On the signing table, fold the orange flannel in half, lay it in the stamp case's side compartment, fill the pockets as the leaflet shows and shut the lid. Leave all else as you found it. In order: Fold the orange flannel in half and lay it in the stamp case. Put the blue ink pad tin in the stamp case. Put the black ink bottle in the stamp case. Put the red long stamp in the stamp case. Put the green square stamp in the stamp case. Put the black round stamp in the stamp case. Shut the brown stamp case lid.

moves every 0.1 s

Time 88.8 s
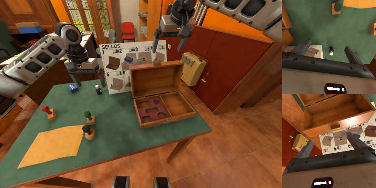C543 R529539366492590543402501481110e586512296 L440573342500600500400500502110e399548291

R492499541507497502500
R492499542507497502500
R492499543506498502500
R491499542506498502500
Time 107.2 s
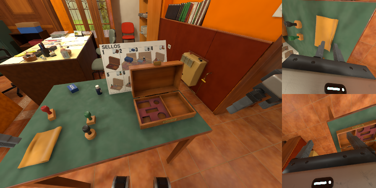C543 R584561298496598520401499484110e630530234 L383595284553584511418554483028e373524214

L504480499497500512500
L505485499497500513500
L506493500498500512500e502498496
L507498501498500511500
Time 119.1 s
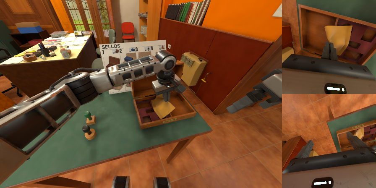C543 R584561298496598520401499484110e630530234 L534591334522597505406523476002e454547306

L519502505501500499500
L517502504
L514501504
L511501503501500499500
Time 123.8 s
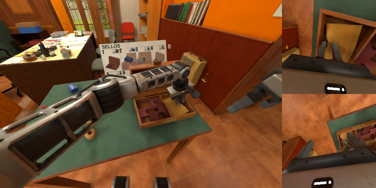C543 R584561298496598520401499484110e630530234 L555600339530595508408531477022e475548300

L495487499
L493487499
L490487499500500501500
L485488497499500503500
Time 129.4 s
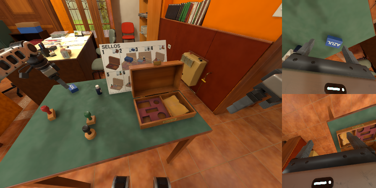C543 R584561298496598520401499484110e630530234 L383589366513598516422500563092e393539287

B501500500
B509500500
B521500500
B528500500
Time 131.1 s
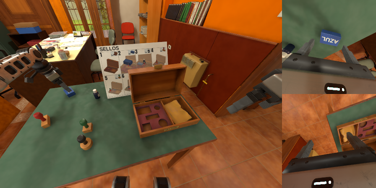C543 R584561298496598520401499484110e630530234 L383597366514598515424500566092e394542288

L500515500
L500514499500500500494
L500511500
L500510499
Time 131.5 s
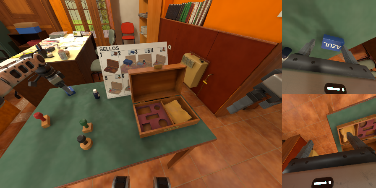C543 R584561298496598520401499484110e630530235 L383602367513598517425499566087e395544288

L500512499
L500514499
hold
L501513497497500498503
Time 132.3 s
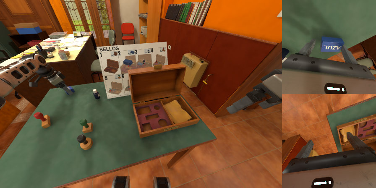C543 R584561298496598521401499484110e630530235 L381602368511598518425496566086e395544289

hold
hold
L503508495
L503504495
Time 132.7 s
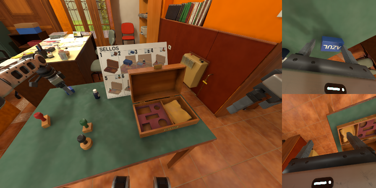C543 R584561298496598521401499484110e630530235 L382602368511598518425496566086e395544289

L502499497497500497500
L500495499
L500490501
L500487502500500499520
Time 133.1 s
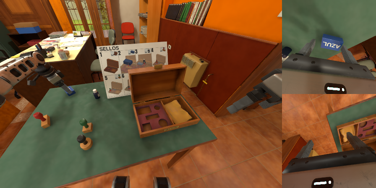C543 R584561298496598520401499484110e630530234 L382600367513598516425500566086e396543289

L499490503
L498495503
hold
hold
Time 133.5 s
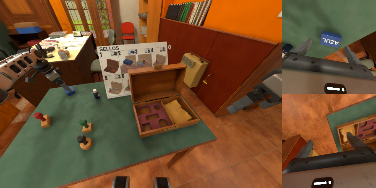C543 R584561298496598520401499484110e630530234 L382597368514598516425500566106e398541291

hold
hold
hold
L499502501500500499500
L499504502501500499500
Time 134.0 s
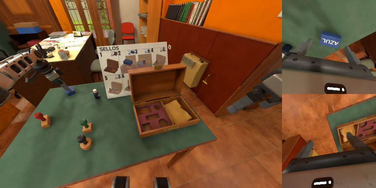C543 R584561298496598520401499484110e630530234 L381597368514598516425500566106e398541292

L499506504502501498500
L497507503
L499507502
L500508500
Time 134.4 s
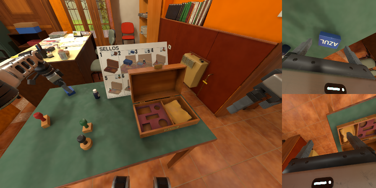C543 R584561298496598520401499484110e630530234 L381600369516597517425500567106e402541294

L500510499
L500510500
L500507501
L500504501
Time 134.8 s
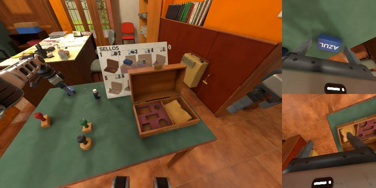C543 R584561297496598520401499484110e630530234 L381604369516597517425500566106e403543295

hold
hold
hold
L500500500500500500496
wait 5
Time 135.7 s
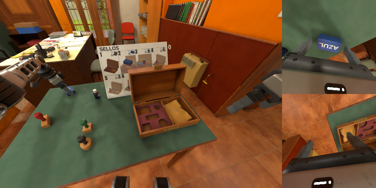C543 R584561298496598520401499484110e630530234 L381604369516597517425500566102e404543296

L500500500500500500496
hold
L500500500500500500496
hold
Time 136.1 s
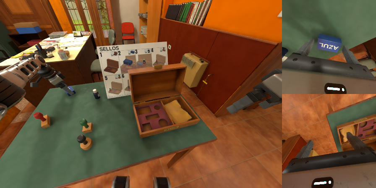C543 R584561298496598520401499484110e630530234 L381604369516597517425500566094e404543296

L500500500500500500496
hold
L500500500500500500496
hold
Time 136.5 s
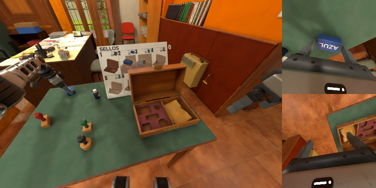C543 R584561298496598520401499484110e630530234 L381604369516597517425500566086e404543296

L500500500500500500496
hold
L500500500500500500496
hold
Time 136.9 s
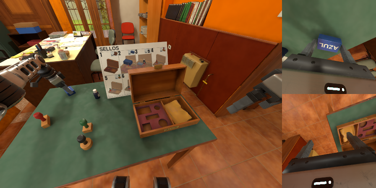C543 R584561298496598520401499484110e630530234 L381604369516597517425500566078e404543296

L500500500500500500496
hold
L500500500500500500496
hold
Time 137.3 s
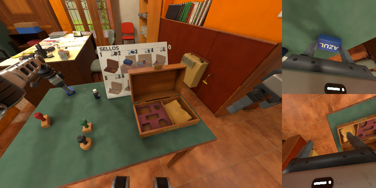C543 R584561298496598520401499484110e630530234 L381604369516597517425500566070e404543296

L500500500500500500496
hold
L500500500500500500496
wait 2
L500496500
L501492499
L502486496
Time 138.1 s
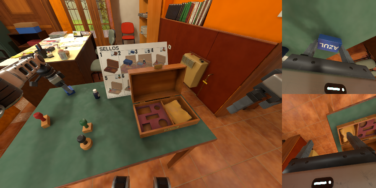C543 R584561297496598520401499484110e630530234 L381602369516597517425500566069e402543294

L503482493
L505482492
L508484490500499499500
L511485487500497499500e478496480
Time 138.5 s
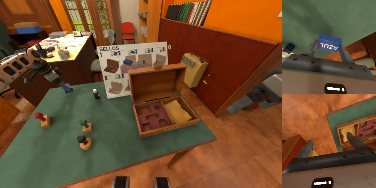C543 R584561298496598520401499484110e630530234 L383595366516597518425500566069e392542286

L515484485500496500500e478493477
L523483481500494500500
L529484477500492499500
L532484474500490499500
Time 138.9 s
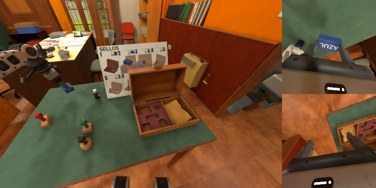C543 R584561297496598520401499484110e630530234 L392588358514597519419500559069e383540275

L534484474499488499500
L537486474499487499500
L540490475499487500500
L539492475500487500500
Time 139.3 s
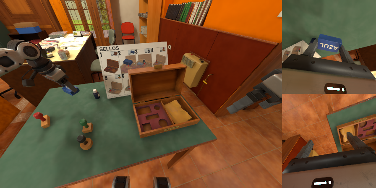C543 R584561298496598520401499484110e630530234 L408582346510597521409500542069e378539267

L538494475500488499500
L536495476500489499500
L535496477499489500500
L536498477499489500500
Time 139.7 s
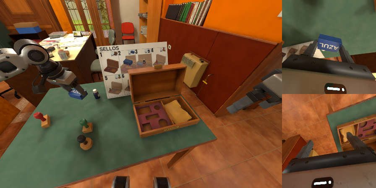C543 R584561298496598520401499484110e630530234 L424580336506597523403500525069e378539266

L538500476500489499500
L540500476500488499500e508501514
L541499477500488500500e511500520
L541500477499488500500e514500524
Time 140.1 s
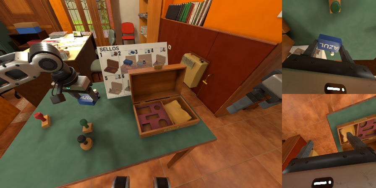C543 R584561298496598520401499484110e630530234 L441580325502597524400500508069e381539272

L540500477499488500500e518503527
L539500480500489499500
L538501484500490499500
L537500490500491500500
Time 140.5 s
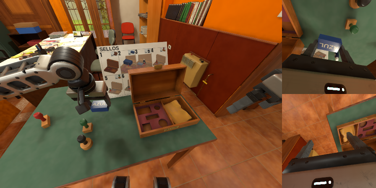C543 R584561298496598520401499484110e630530234 L458580317499597524400501492069e390541284

L536498496500493500500
L533498501499495499500e531492525
L531500504499496499500e527487521
L531502508500496500500
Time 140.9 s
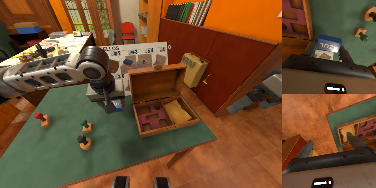C543 R584561298496598520401500484110e630530234 L473580316497597523401501483069e404538296

L532505510501497500500
L533507511501497500500
L533509510500498499500
L531510509500498499500
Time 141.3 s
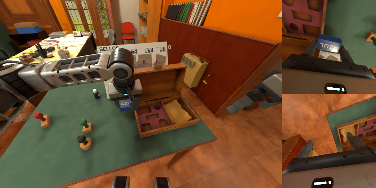C543 R584561298496598520401499484110e630530234 L487583321495597523402500478069e418540303

L528510509
L524510508500499500500
L520509506
L517509506
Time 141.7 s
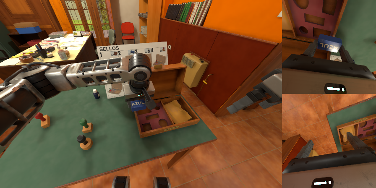C543 R584561298496598520401499484110e630530234 L497587324495597522403500476069e429542306

L514509507
L511510507
L509511507
L505509505
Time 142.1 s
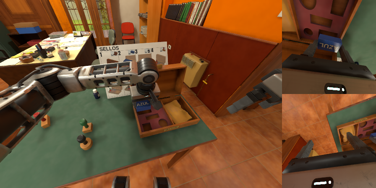C543 R584561298496598520401499484110e630530234 L503592327495597522403500477069e434544307

L502506504
hold
hold
hold
L501501500
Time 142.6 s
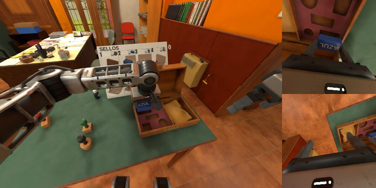C543 R584561298496598520401499484110e630530234 L503593328495597523403501477069e435545307

L501502501501499500500
L502504502
L502505502
L502506501
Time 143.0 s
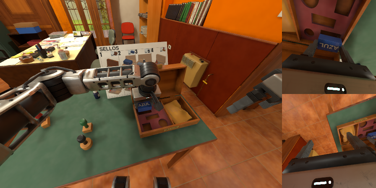C543 R584561298496598520401499484110e630530234 L504595329495597523403501476069e435546307

L501506500e501500500
L500506500e500499500
L500505501
L499505500
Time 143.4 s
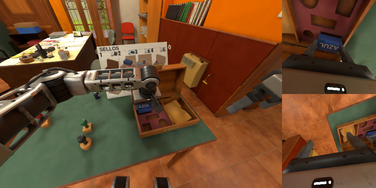C543 R584561298496598520401499484110e630530234 L504598329495597523403501476069e436546306

L500504500
L500502500
hold
hold
L501501499
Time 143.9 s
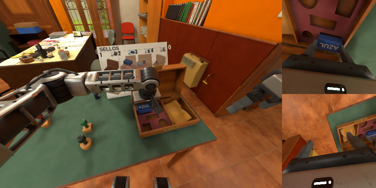C543 R584561298496598520401499484110e630530234 L504599329495597523403501476069e436547306

L501502498
L501503498
L500504499
L500506499
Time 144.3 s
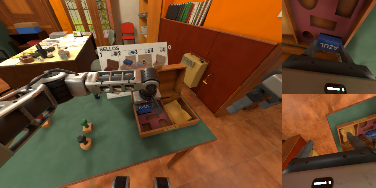C543 R584561298496598520401499484110e630530234 L504599329495597524403501476069e436547307

L500508499
L500510499
L499511499
L499512498
L499512498
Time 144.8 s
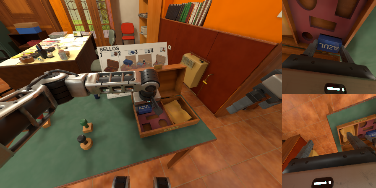C543 R584561298496598520401499484110e630530234 L504600329495597524403501476070e436548306

L499508500
L499506501
hold
hold
L499502501
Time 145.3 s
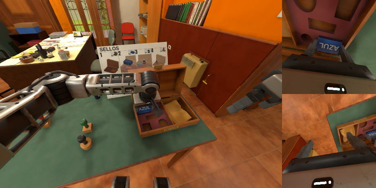C543 R584561298496598520401499484110e630530234 L504601328495597524403501476069e436548306

L499499501499500500500
L499498500496500499500
L500496500494500498500
L500497499493500498500
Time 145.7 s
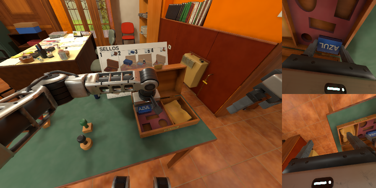C543 R584561297496598520401499484110e630530234 L504600328497598519403501476069e435548306

L500498498492500498500
L500499498493501498500
L500499499495501499500
L500499499497500499500
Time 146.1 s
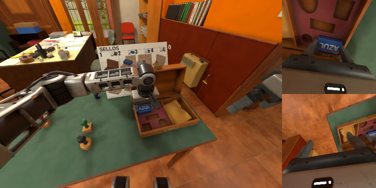C543 R584561298496598520401499484110e630530234 L504600328499600509403502477069e435549306

L500500500498500499500
L500501500498500499500
L500503501498500500500
L500504501498500500500
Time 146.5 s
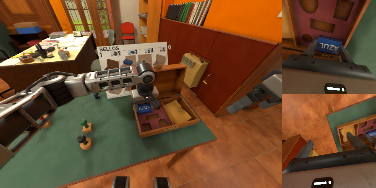C543 R584561298496598520401499484110e630530234 L504600328501600506403502477069e435549306

L500505501
L500506501
L500504501
hold
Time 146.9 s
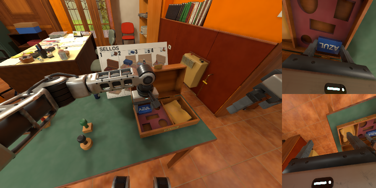C543 R584561298496598520401499484110e630530234 L505602328501600504403502476069e435550306

hold
L500502501499500499500
L500504501
L500505502499500499500
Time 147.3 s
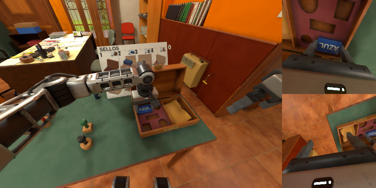C543 R584561298496598520401499484110e630530234 L505602328501600503403502476069e435551306

L500506502
hold
hold
hold
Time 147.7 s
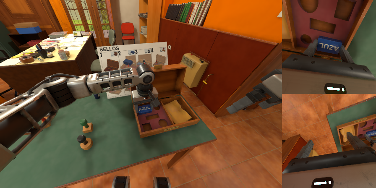C543 R584561298496598520401499484110e630530234 L505603328501600502403502476069e435551306

L500502501
L500500501500501500500
L500499501
L500497501
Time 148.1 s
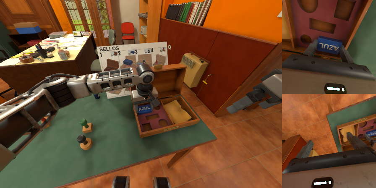C543 R584561297496598520401499484110e630530234 L504603328501600501403502476069e435551305

hold
hold
hold
L500497500
L500496500
